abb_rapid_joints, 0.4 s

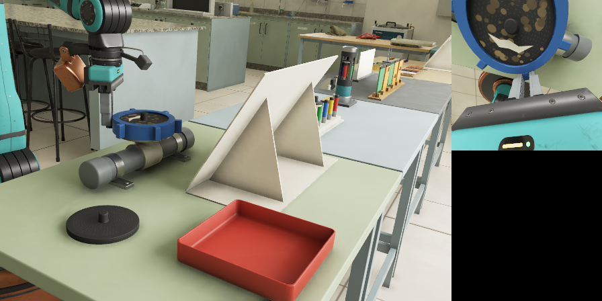R joints 10 -12 116 0 75 142, 521 -85 110, 0 0 -100, 47 -88 0, 11. Camera 1183 -812 386, -43 84 -33, 88 47 7
MoveAbsJ [10.5,-11.6,116.5,0.2,75.2,141.6], vmax, fine, tool0;
g_MoveTo 11.5;

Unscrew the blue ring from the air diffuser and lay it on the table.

MoveAbsJ [11.8,-10.6,115.7,0.1,75.0,129.8], vmax, fine, tool0;
g_MoveTo 0.0;
